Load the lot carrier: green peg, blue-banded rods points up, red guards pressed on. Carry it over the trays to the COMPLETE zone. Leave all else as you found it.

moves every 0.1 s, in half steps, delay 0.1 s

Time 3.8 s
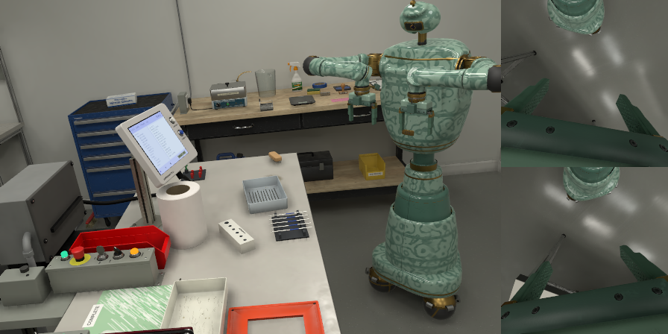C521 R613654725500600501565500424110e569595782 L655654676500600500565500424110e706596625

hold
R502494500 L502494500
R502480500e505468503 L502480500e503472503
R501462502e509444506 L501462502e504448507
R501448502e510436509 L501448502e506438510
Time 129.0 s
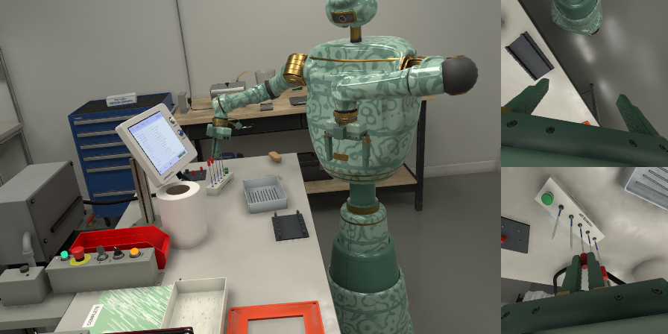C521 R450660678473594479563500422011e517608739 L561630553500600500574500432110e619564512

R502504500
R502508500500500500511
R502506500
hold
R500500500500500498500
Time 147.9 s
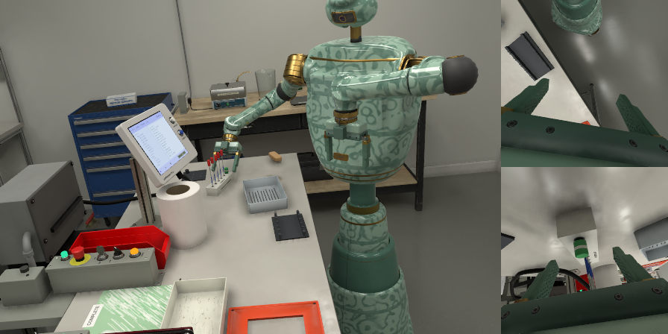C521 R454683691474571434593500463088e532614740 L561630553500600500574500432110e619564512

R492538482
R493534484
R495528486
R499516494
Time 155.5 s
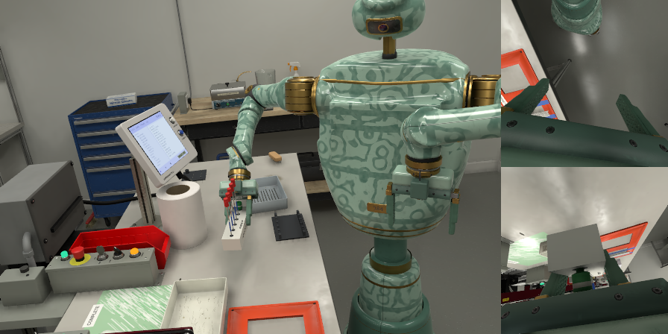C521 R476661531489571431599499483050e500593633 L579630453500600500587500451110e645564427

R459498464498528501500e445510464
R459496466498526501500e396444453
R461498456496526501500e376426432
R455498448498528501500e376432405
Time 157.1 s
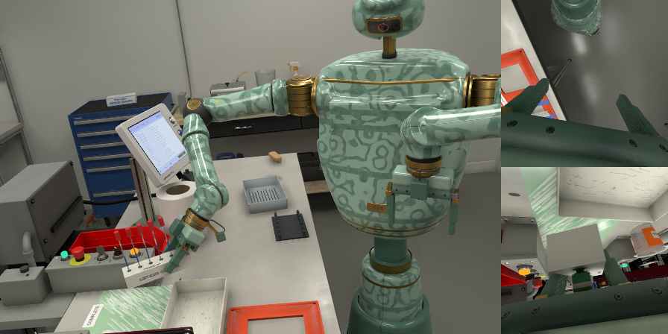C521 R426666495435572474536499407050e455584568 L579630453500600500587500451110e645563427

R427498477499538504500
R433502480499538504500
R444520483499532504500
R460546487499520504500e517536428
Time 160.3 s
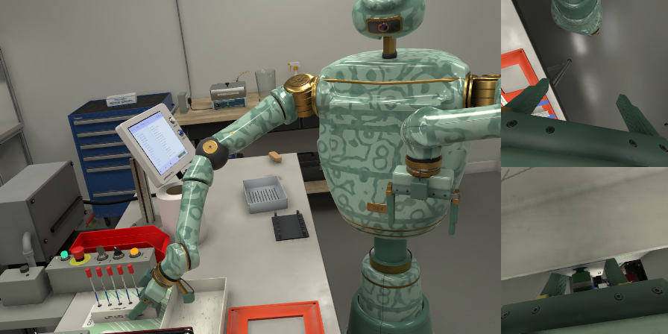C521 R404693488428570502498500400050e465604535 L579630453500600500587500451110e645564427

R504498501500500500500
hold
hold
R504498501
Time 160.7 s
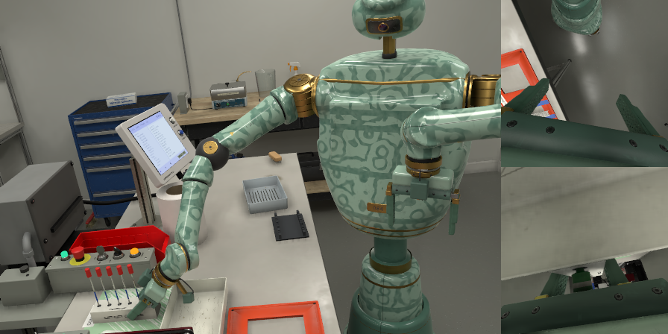C521 R403693488428570502498500400050e465605535 L579630453500600500587500451110e645564427

R504502499
R504508499
R504510499
R502496500500500500500
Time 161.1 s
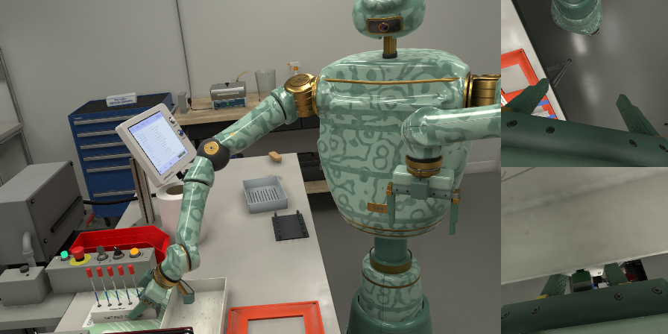C521 R403693488428569502498500400050e466605534 L579630453500600500587500451110e645564427

hold
hold
hold
hold
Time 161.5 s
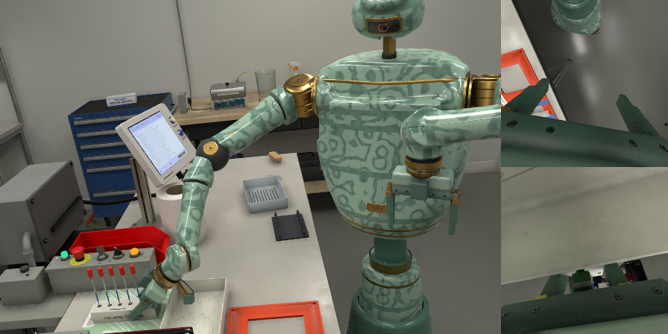C521 R403693488428569502498500400050e465605535 L579630453500600500587500451110e645564427

hold
R502498500499500498500
hold
R501500502
hold
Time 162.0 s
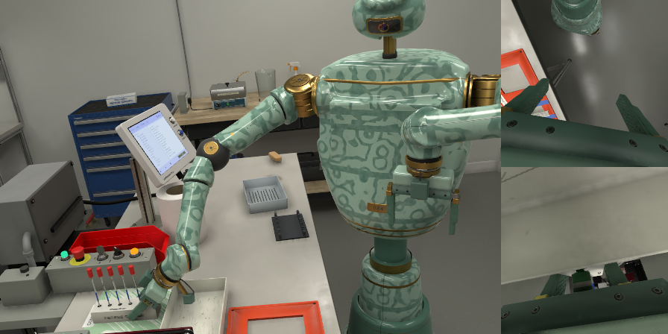C521 R404693488428569501498500400050e465605535 L579630453500600500587500451110e645564427

R502502500
hold
hold
hold
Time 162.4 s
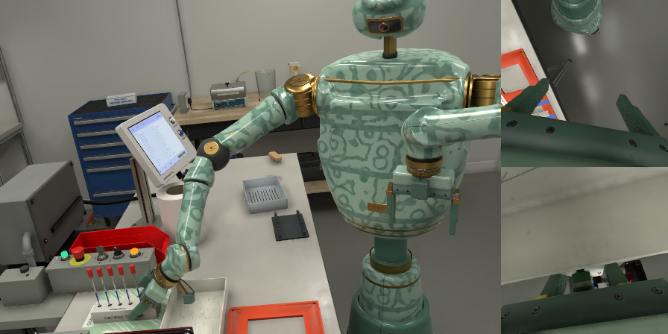C521 R404693488428569501498500400050e465605535 L579630453500600500587500451110e645564427

R502496500500500502500
hold
hold
hold
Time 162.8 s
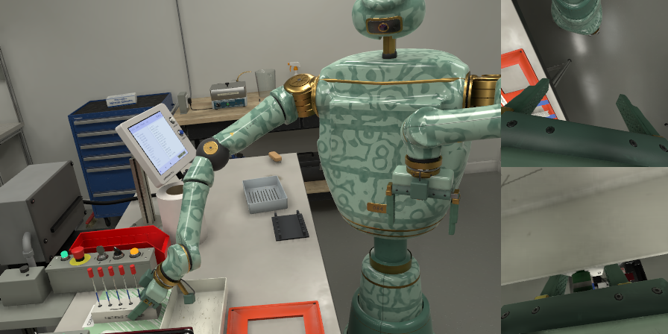C521 R404693488428569501498500400050e465605535 L579630453500600500587500451110e645564427

R502494500500500502500
hold
R502494500
hold
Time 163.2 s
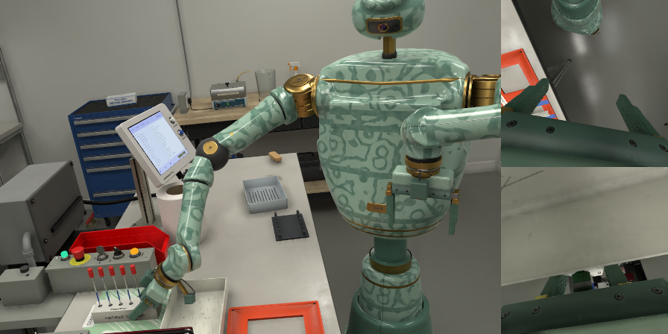C521 R404693488427569501498500400050e465605535 L579630453500600500587500451110e645564427

R500498500500500500526
hold
hold
hold
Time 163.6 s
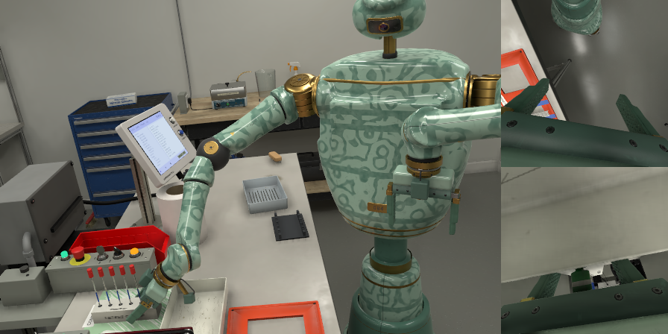C521 R404693488427569501498500400076e465605535 L579630453500600500587500451110e645564427

R504496501500500498500
R516474502499500494500
R529446501
R543422502
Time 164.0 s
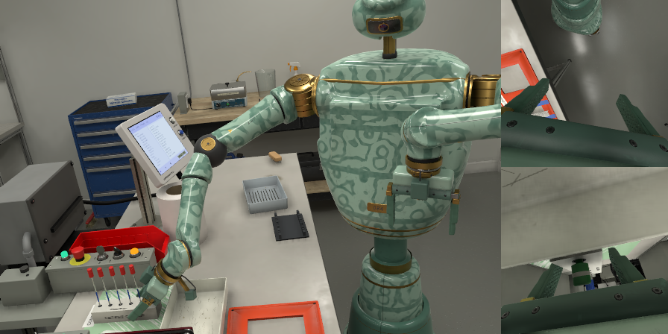C521 R407688488429571501498500400076e462600539 L579630453500600500587500451110e645564427

R553408502
R557404501e478440534
R560408500
R553422500
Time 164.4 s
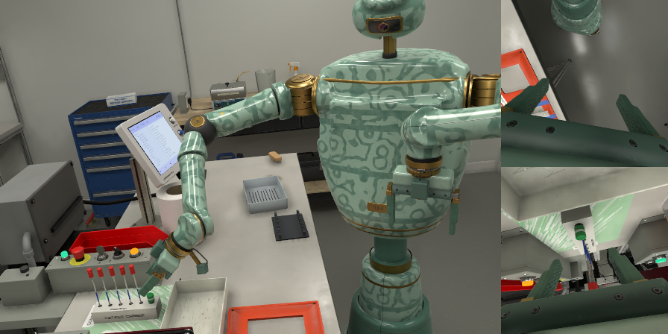C521 R417670488429571500499499400076e458591546 L579630453500600500587500451110e645564427

R541440499
R520468501
hold
R502498500
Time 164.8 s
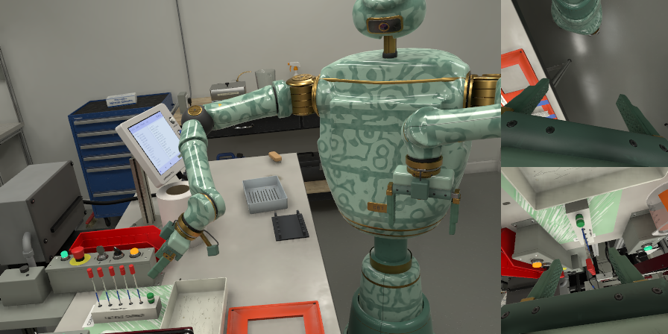C521 R424660488429571501498499400076e456585549 L579630453500600500587500451110e645564427

hold
R502498500502500500500
hold
hold
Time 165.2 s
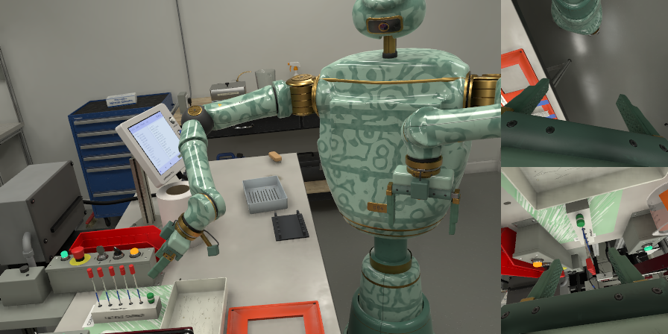C521 R424660488429570502498500400076e456585549 L579630453500600500587500451110e645563427

hold
hold
hold
hold
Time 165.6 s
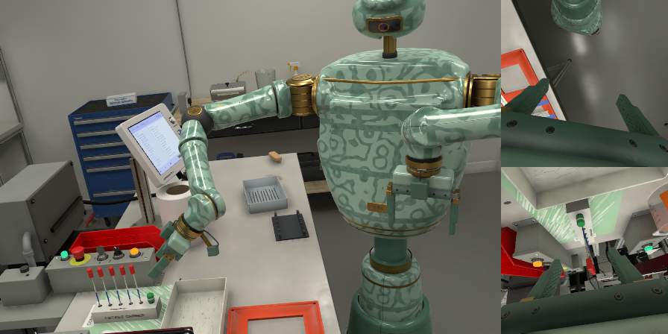C521 R424660488429570502498500400076e456585549 L579630453500600500587500451110e645563427

hold
hold
hold
hold
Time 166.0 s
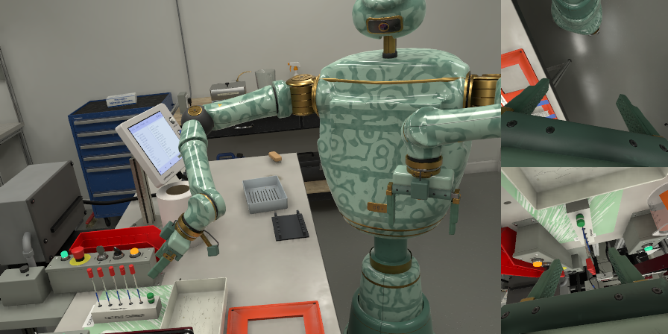C521 R424660488429570502498500400076e456585549 L579630453500600500587500451110e645563427

done
